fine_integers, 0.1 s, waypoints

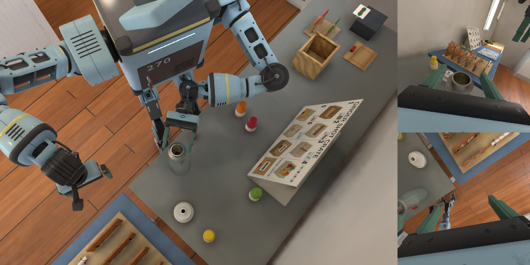R 399 -422 308, 0 0 -100, 0 -100 0, 110. L 388 -129 223, 76 -63 -17, -64 -77 0, 78. Base. Camera 720 -220 1219, -32 17 -93, 47 88 0
39934,-42204,30756,-31416,0,-1,11000,38771,-12898,22312,19956,-7202,16752,7847,0,0,0

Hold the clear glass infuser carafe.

39923,-42198,30734,-31414,0,-5,11000,38793,-12895,22418,20046,-7272,16612,11000,56,64,-3
